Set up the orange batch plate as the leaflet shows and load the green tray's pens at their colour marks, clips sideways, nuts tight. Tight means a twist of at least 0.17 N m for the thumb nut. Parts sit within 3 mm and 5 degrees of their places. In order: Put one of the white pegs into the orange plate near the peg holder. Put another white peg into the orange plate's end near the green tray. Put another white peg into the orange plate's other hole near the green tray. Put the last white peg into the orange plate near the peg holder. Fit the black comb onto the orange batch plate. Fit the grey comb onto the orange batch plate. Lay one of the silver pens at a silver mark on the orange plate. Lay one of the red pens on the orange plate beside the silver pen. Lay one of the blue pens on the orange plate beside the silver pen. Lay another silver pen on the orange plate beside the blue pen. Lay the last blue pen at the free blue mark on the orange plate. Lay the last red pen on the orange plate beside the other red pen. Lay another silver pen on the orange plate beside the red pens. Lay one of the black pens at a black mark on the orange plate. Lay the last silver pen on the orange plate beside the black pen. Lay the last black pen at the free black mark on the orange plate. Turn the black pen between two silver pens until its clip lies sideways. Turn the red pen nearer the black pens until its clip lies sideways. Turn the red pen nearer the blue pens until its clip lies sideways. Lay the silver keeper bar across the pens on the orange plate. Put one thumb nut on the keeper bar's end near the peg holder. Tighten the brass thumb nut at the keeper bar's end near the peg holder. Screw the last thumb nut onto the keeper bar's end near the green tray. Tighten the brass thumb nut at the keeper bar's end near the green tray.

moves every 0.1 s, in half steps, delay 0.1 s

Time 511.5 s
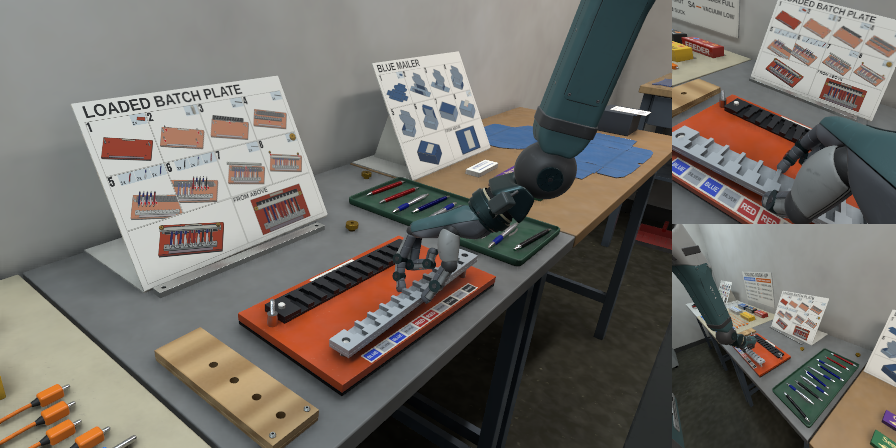C524 R533599415473589464425503566014t514528624i516569625m506545563e594468413

R499516498
R500510500
hold
hold
hold
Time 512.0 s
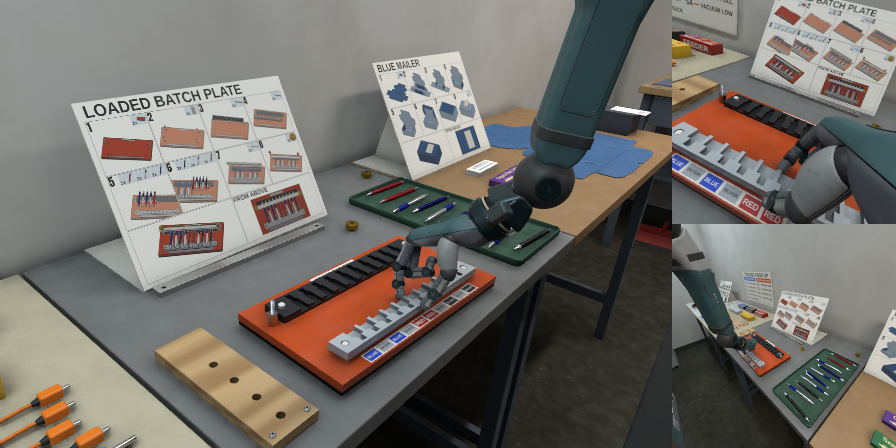C524 R533602415472589464425504566014t514528624i516569625m506545563e592470414

hold
hold
hold
R502506499t506535485
R502512499
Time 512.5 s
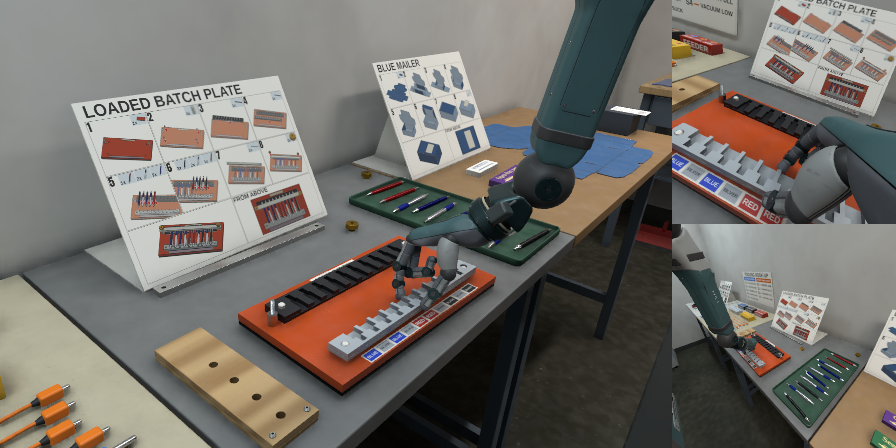C524 R533603415472589464425504566014t514528624i516569625m506545563e592471414

hold
hold
hold
R500502500
Rt504527490i503474491
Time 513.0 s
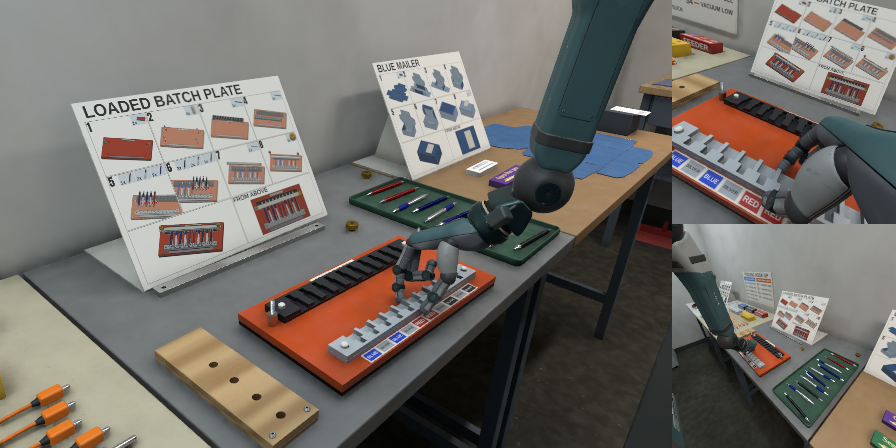C524 R533604415472589464425503566014t515528624i516569625m506545563e591472414

Rt501510498i501491498
Rt500499500i500501500
Rt500497500i501503500
Rt500496500i500505500
Rt501491500i500507500m500499505
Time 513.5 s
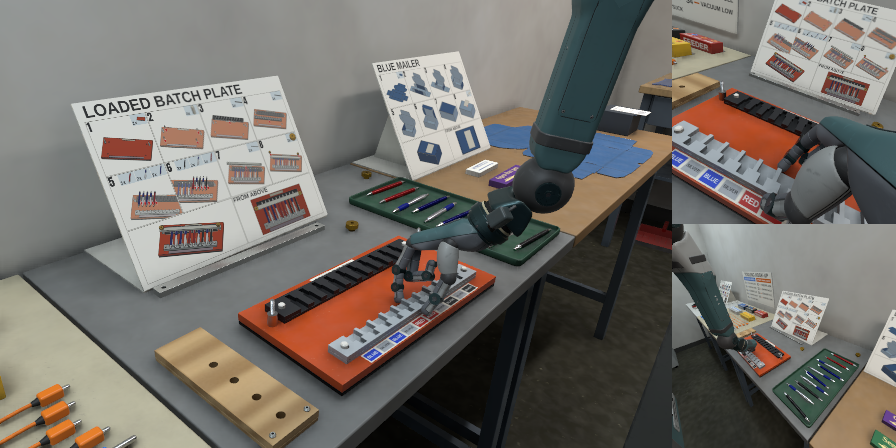C524 R533604415472589464425504566020t515524624i516573625m506545563e591472414

Rt500493500i499505500m500499506
Rt500496500i499504500m500500506
R500496500t500506500i499497500m500500508
R500474500t500506500i500491500
R499450503t500505500i500496500
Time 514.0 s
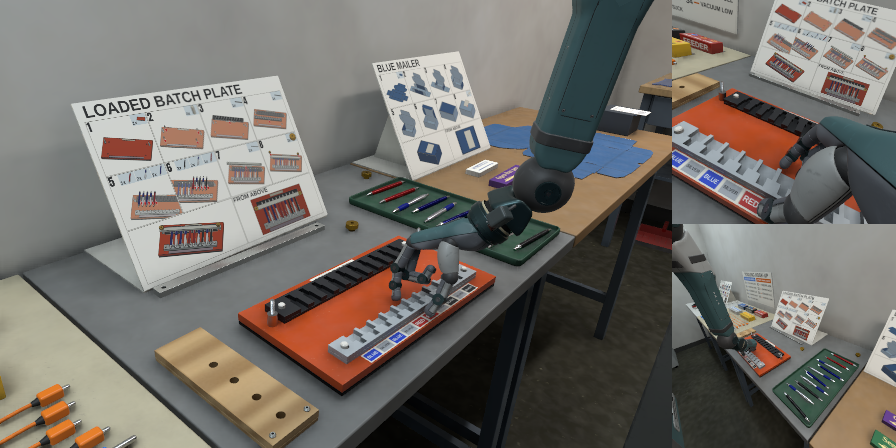C524 R533600415472589464425504566020t515523624i515572625m506544574e593470414

R502434520503502501500t500503500i500496500m500500501
R504432544508502498500t500503500i500497500
R507456577515500494500t501514497i502485497m500500498
R512484601518500492500t500505499i500495499m500500499
R516498613519500489500t501515496i502486496m500500498
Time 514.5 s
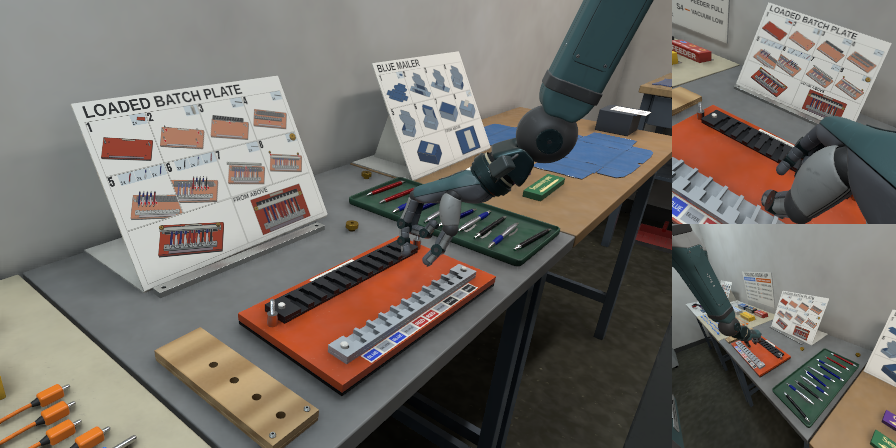C524 R535589433476594475426499567005t516533623i516562624m506544573e603460419

R524500615519500489500t500493502i499506502m500500501
R533498615519500489500
R539498613518500487500t499490502
R543500611517500486500
R547500611517498486500
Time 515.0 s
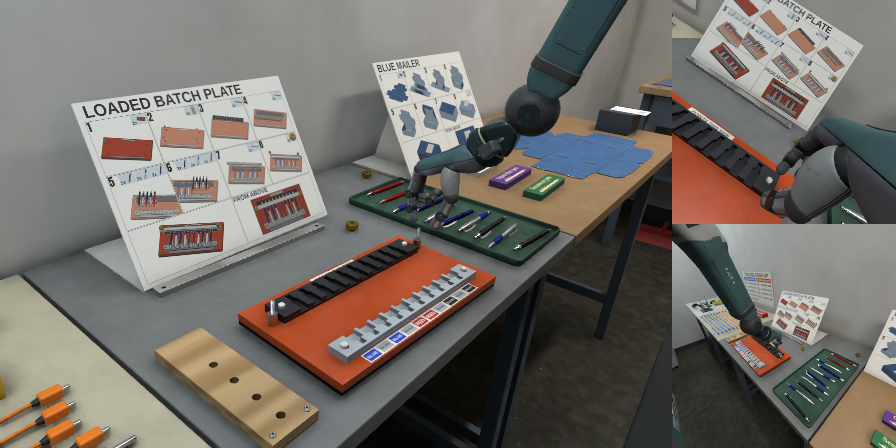C524 R543589461486598489426497567014t515526624i516567626m506544574e609460430

R554500607517498486500
R559498604515500487500
R566500600514500485500
R570500598513498483500
R572504595513498483500
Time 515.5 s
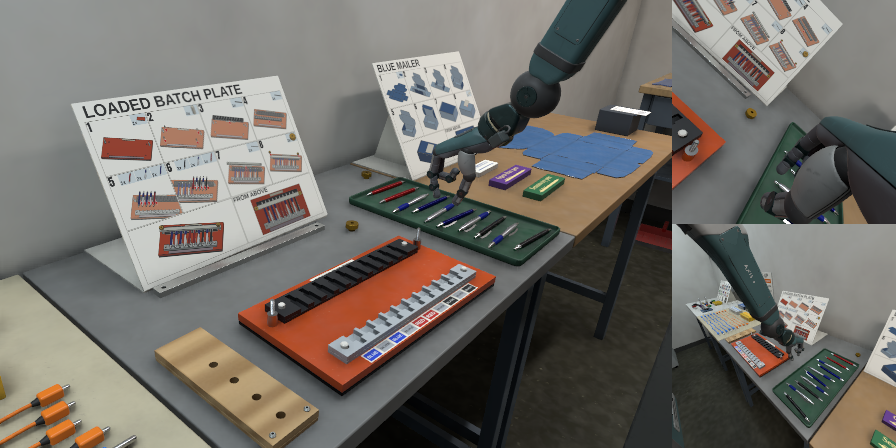C524 R559589488500600503424498565014t515526624i515567626m506544574e616461441

R571514588510500485500
R555532577507506492500
R537548562502508496500
R524546546502508499500
R516536532502506499500
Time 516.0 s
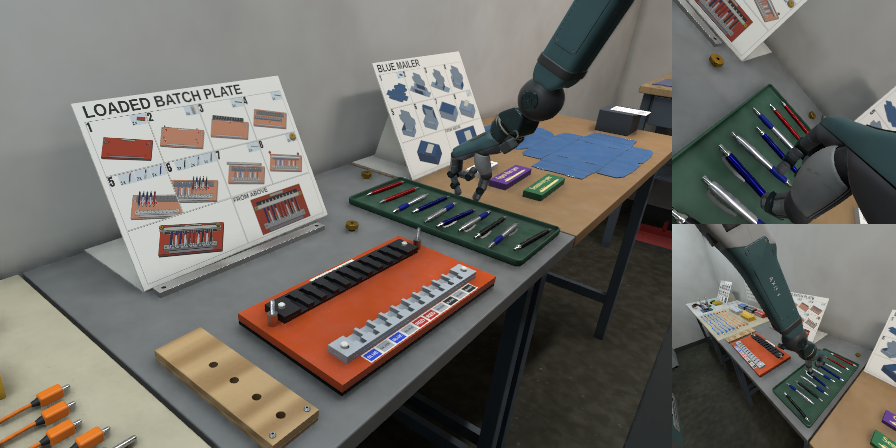C524 R571598507507599507427500568014t515526624i515567626m506544574e618468453

R510520517
hold
hold
hold
R515510489
R527520478
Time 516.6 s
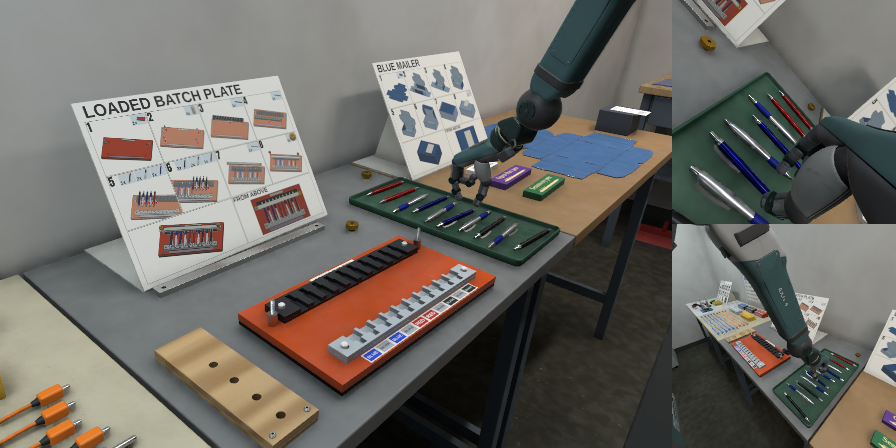C524 R573601509508599508428500569014t515526624i515567626m506544574e617470455

R529524474502500499500
R528526477502498499500
R519528485
R506526494
R502516499
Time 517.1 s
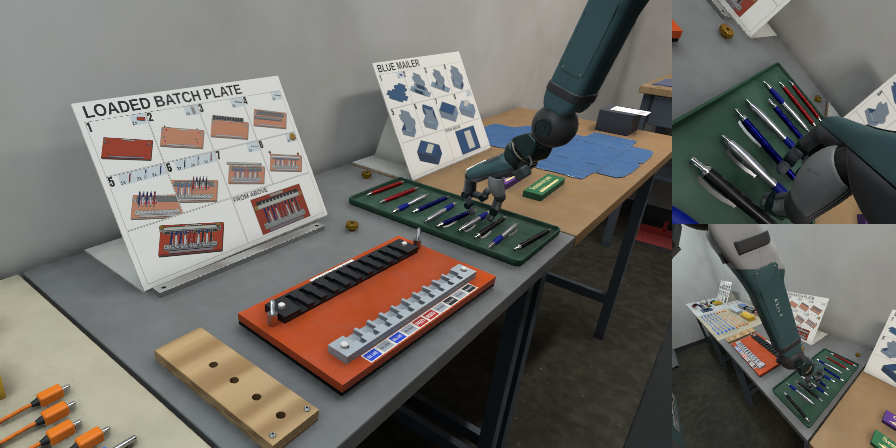C524 R579608503509599509428500569014t515526624i515567626m506544574e617473457

hold
hold
hold
hold
Rt500505500i500495500
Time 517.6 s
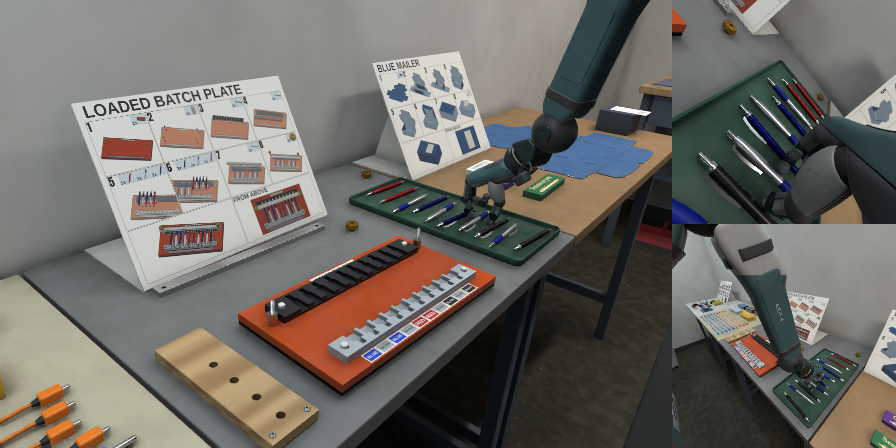C524 R579609503508599509428500569014t515526624i515568626m506544574e617473457

hold
Rt500505500i500494500
Rt500504500i500492499
Rt500504500i501492499
Rt500504500i501492499
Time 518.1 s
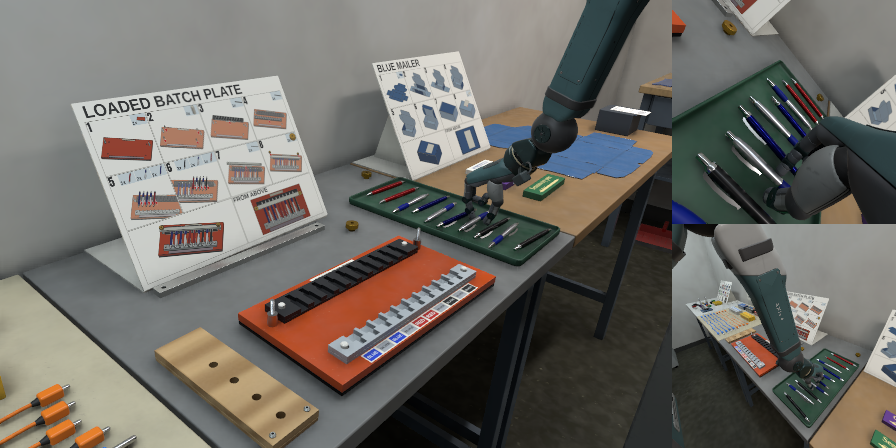C524 R579609503508599509428499569005t515533624i515563626m506544574e616473457

Rt500504500i501493500
Rt500504500i501493500
Rt500504500i501492499
R502504499t500502499i501494498
Rt501505498i502490497m500500498
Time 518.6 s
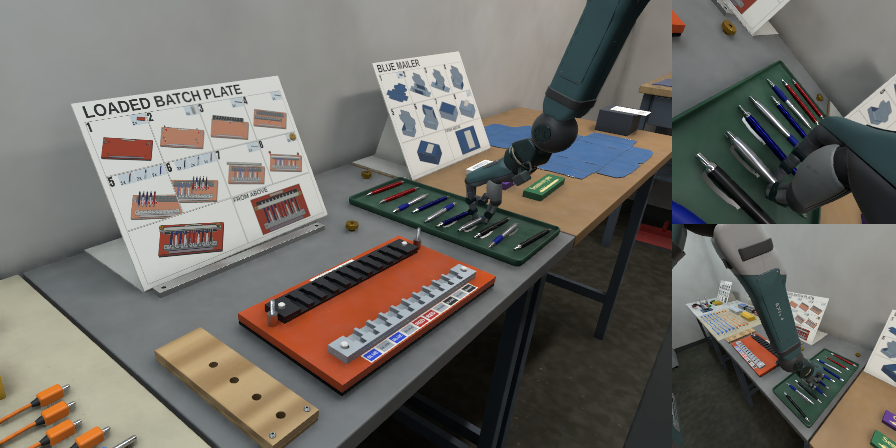C524 R579608504508599510428499569000t515537625i516558627m506544574e617473457

Rt501506498i502490497m500500497
Rt501507498m500500497
Rt500507498m500500497
R502502499i501490497m500500497
R502498499m500500497
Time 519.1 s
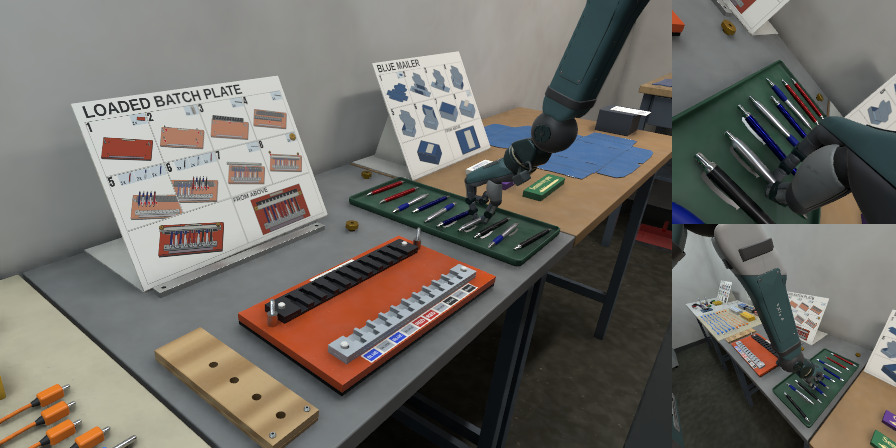C524 R579608504508599509428500569000t515537624i516557627m506544569e617473457

R502496499
R502490499m500500497
R500484500500500500500
R500480500
R500482500m500501498
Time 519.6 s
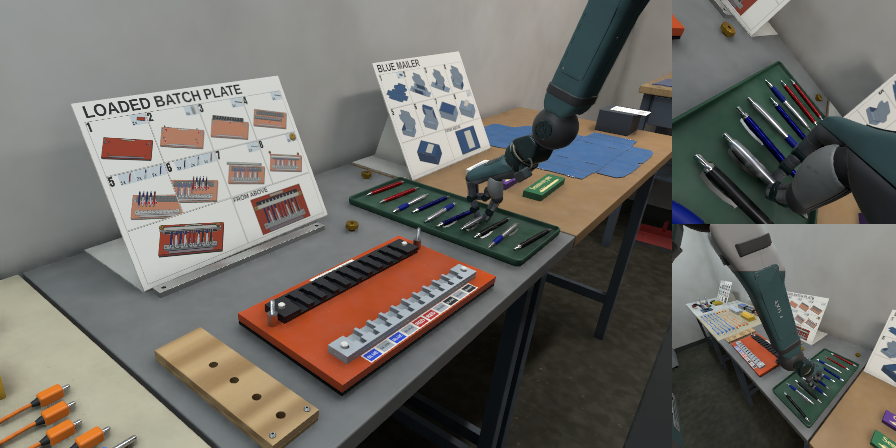C524 R579606503509599509428500569000t515536624i516556626m506544566e618471456

R500488500
hold
hold
hold
R499478498
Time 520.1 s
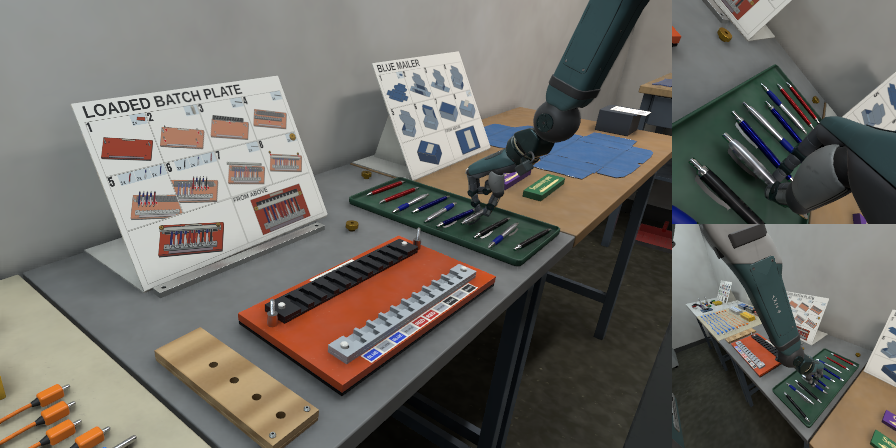C524 R579604503509599509428500569000t515536624i516556626m506545564e618470455

R495454496499498498500
R477448476499486494500
R455456454498474488500
R440468435497464483500
R433478423496460481500
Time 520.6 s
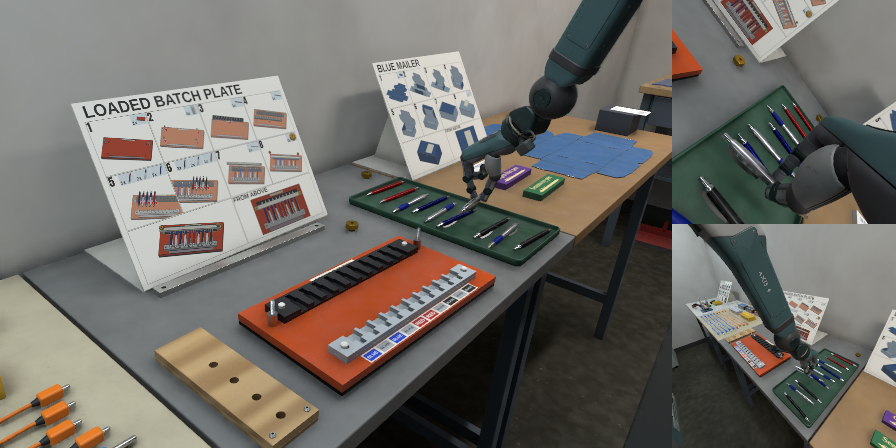C524 R570592493516598510415509552000t515536624i516556626m506545564e619461445

R432482417496458481500
R432482417498456480500
R425490421498454480500
R418496425498454480500
R415500424498456480500
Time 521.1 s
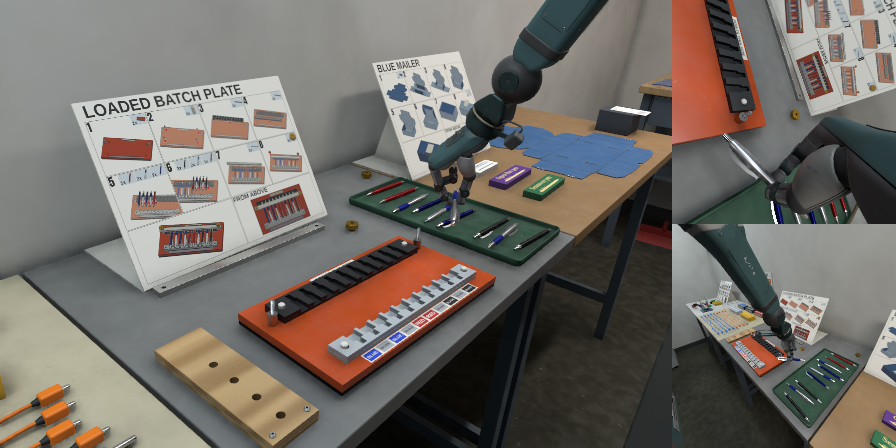C524 R554589475527595518405525517000t515536624i516556626m506545564e610461435

R417502423499456482500
R421502418499456482500
R425500416500456484500
R430500413500456484500
R436502412500458484500
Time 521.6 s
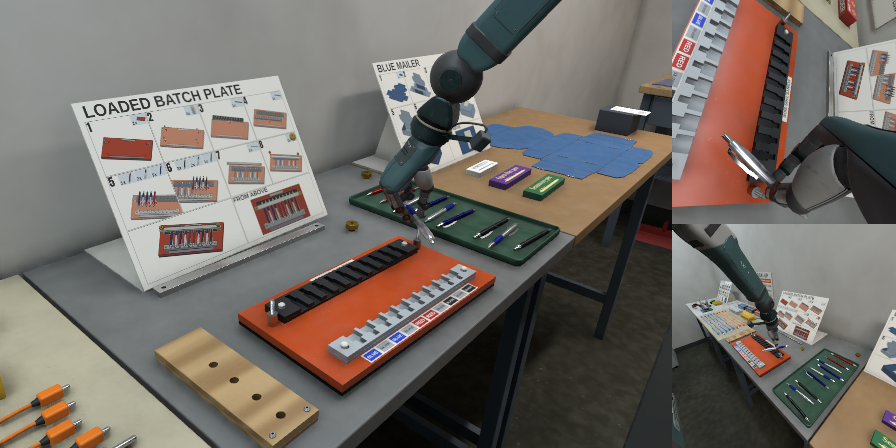C524 R532589452533589532413542474000t515536624i516556626m506545564e599467426

R441502409500458484500
R444502405501458486500
R448502405501458486500
R452504408501460486500
R456518419501468490500
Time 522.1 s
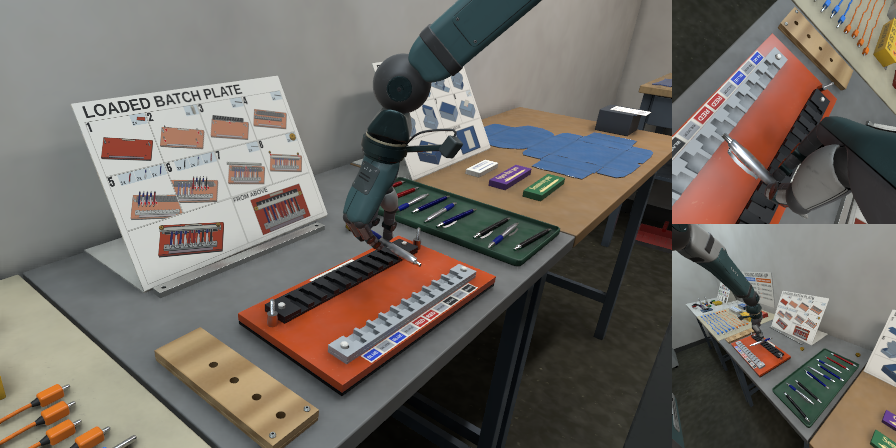C524 R518590428530584545436553444000t515536624i516556626m506545564e588476414

R460532433500478496500t501507498i501492498
R468534452499488498500
R477530467500494500500t502508497i501492497
R488518484
hold
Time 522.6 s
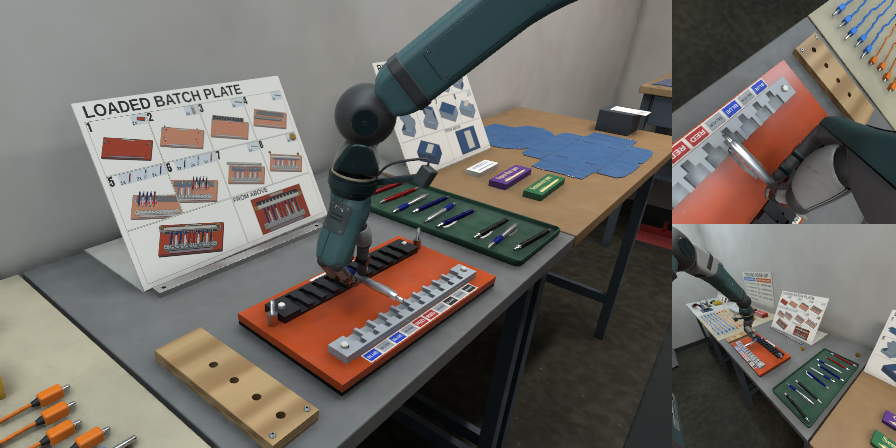C524 R511597418528584547442554439000t516536624i516556626m506545564e582485408

hold
R502500499500498500500
hold
R500500500500500500500
hold
R500512500499498498500
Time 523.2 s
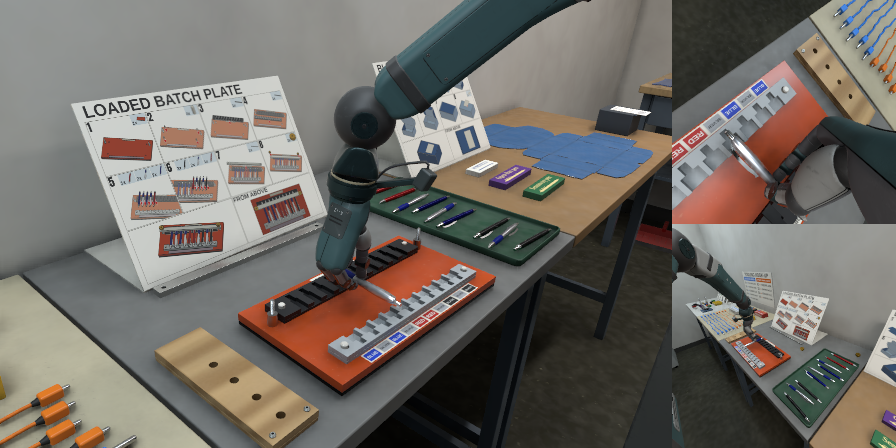C524 R511597418528584547442554439000t516536624i516556626m506545564e582485408

R499524498500494496500
R497528499500494496500
R498522501t500505499i501494499
R501512502t500502500i500498500
Rt500499500i500501500
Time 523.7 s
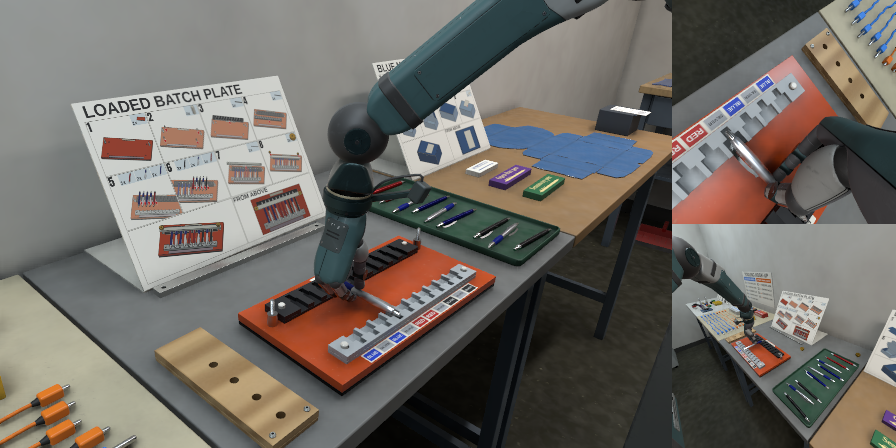C524 R511603418528583548446555437000t516536624i516557627m506545564e580490408

Rt500497499i500503499
Rt500495499i499505499
Rt500493500i499508499m500500502
Rt499497501i499508500m500497505
Ri499507500m500499504
